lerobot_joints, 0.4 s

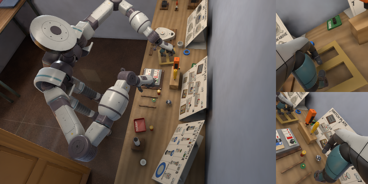R joints 120 49 -84 125 69 -69 47, 640 -50 254, 0 0 -100, 84 55 0, 41, tips 21 16 153, 21 101 155, 9 54 93. L joints 128 71 -123 108 48 -48 71, 725 441 34, 0 0 -100, -98 -22 0, 9, tips 25 -36 134, 26 -76 136, 9 -54 84. Torso joints 431. Base. Camera 845 -699 1335, -21 48 -85, 97 20 -13
{"right_j1.pos": 119.9, "right_j2.pos": 49.0, "right_j3.pos": -83.7, "right_j4.pos": 124.8, "right_j5.pos": 69.5, "right_j6.pos": -68.9, "right_j7.pos": 46.8, "right_grip.pos": 34, "right_thumb_x.pos": 21.2, "right_thumb_y.pos": 16.2, "right_thumb_z.pos": 152.7, "right_index_x.pos": 21.4, "right_index_y.pos": 100.8, "right_index_z.pos": 155.1, "right_middle_x.pos": 8.7, "right_middle_y.pos": 54.4, "right_middle_z.pos": 92.6, "left_j1.pos": 128.4, "left_j2.pos": 70.7, "left_j3.pos": -122.6, "left_j4.pos": 108.0, "left_j5.pos": 48.3, "left_j6.pos": -48.1, "left_j7.pos": 70.6, "left_grip.pos": 7, "left_thumb_x.pos": 24.5, "left_thumb_y.pos": -35.5, "left_thumb_z.pos": 133.7, "left_index_x.pos": 26.4, "left_index_y.pos": -75.8, "left_index_z.pos": 135.7, "left_middle_x.pos": 8.9, "left_middle_y.pos": -53.8, "left_middle_z.pos": 83.8, "t1.pos": 430.9, "forward.pos": 0.0, "left.pos": 0.0, "turn_left.pos": 0.0}

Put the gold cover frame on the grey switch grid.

{"right_j1.pos": 120.0, "right_j2.pos": 49.0, "right_j3.pos": -83.7, "right_j4.pos": 124.9, "right_j5.pos": 69.5, "right_j6.pos": -68.9, "right_j7.pos": 46.9, "right_grip.pos": 35, "right_thumb_x.pos": 21.3, "right_thumb_y.pos": 15.9, "right_thumb_z.pos": 152.8, "right_index_x.pos": 21.4, "right_index_y.pos": 101.4, "right_index_z.pos": 155.0, "right_middle_x.pos": 8.7, "right_middle_y.pos": 54.8, "right_middle_z.pos": 91.9, "left_j1.pos": 129.5, "left_j2.pos": 71.3, "left_j3.pos": -121.9, "left_j4.pos": 108.5, "left_j5.pos": 50.0, "left_j6.pos": -49.3, "left_j7.pos": 68.8, "left_grip.pos": 0, "left_thumb_x.pos": 25.5, "left_thumb_y.pos": -46.6, "left_thumb_z.pos": 129.3, "left_index_x.pos": 27.9, "left_index_y.pos": -65.3, "left_index_z.pos": 130.9, "left_middle_x.pos": 8.9, "left_middle_y.pos": -54.9, "left_middle_z.pos": 79.5, "t1.pos": 430.9, "forward.pos": -0.1, "left.pos": 0.0, "turn_left.pos": 0.0}
